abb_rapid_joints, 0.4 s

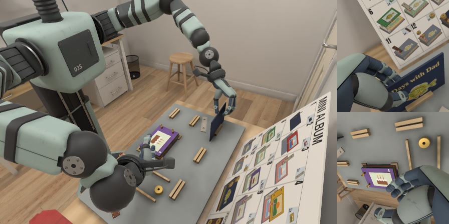R joints 111 44 47 73 39 -73 33, 501 -195 160, -32 95 0, 0 0 -100, 30, tips 13 18 104, 17 60 105, 3 61 106, -11 61 102. L joints 109 26 48 82 17 -5 -27, 629 79 89, -7 -42 -91, -99 17 0, 14, tips 13 -26 105, 18 -53 105, 3 -53 105, -10 -53 102. Torso joints 752. Base. Camera 709 -464 534, -37 68 -63, 91 42 -8
T_ROB_R: MoveAbsJ [111.1,43.8,46.6,72.9,38.7,-73.3,32.8], vmax, fine, tool0;
T_ROB_R: g_MoveTo 30.1;
T_ROB_R: Set_thumb [12.5,17.9,104.2];
T_ROB_R: Set_index [17.3,60.4,105.1];
T_ROB_R: Set_middle [3.2,61.0,105.6];
T_ROB_R: Set_ring [-10.8,60.6,102.0];
T_ROB_L: MoveAbsJ [108.5,26.5,47.9,81.8,16.8,-4.6,-26.7], vmax, fine, tool0;
T_ROB_L: g_MoveTo 14.0;
T_ROB_L: Set_thumb [12.7,-26.2,104.5];
T_ROB_L: Set_index [17.9,-52.7,105.2];
T_ROB_L: Set_middle [3.5,-52.8,104.7];
T_ROB_L: Set_ring [-10.3,-53.4,102.4];
Set_torso [752.2];
Set_base [0.0,0.0,0.0];

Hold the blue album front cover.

T_ROB_R: MoveAbsJ [111.0,43.7,46.7,72.7,38.6,-73.3,32.8], vmax, fine, tool0;
T_ROB_R: g_MoveTo 29.9;
T_ROB_R: Set_thumb [12.7,17.8,104.2];
T_ROB_R: Set_middle [3.2,61.0,105.5];
T_ROB_R: Set_ring [-10.8,60.5,102.2];
T_ROB_L: MoveAbsJ [108.5,26.4,47.9,81.7,16.8,-4.6,-26.7], vmax, fine, tool0;
T_ROB_L: g_MoveTo 4.0;
T_ROB_L: Set_thumb [12.6,-30.8,104.5];
T_ROB_L: Set_index [17.9,-48.0,105.4];
T_ROB_L: Set_middle [3.4,-48.3,105.2];
T_ROB_L: Set_ring [-10.3,-47.4,102.4];
Set_base [0.0,0.1,0.0];
